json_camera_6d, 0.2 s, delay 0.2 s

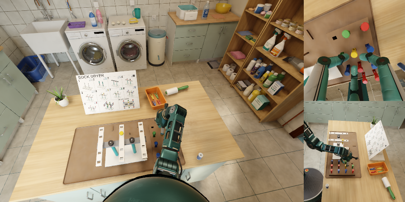R 70 171 856, 0 66 75, 76 49 -43, 32, tips 0 -25 152, 21 12 153, -21 12 153. Base. Head 5 49. Camera 1735, 0 -66 -75
{"arm": {"position": [0.070, 0.171, 0.856], "rotation": [0.653, -0.570, 0.499, 0.757, 0.494, -0.427], "gripper": 0.032, "thumb": [0.000, -0.025, 0.152], "index": [0.021, 0.012, 0.153], "middle": [-0.021, 0.012, 0.153]}, "base": [0.000, 0.000, 0.000], "head": [0.080, 0.853]}

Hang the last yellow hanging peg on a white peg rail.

{"arm": {"position": [0.070, 0.176, 0.862], "rotation": [0.651, -0.575, 0.495, 0.759, 0.492, -0.426], "gripper": 0.032, "thumb": [0.000, -0.025, 0.152], "index": [0.021, 0.012, 0.152], "middle": [-0.021, 0.012, 0.152]}, "base": [0.000, 0.000, -0.001], "head": [0.081, 0.854]}
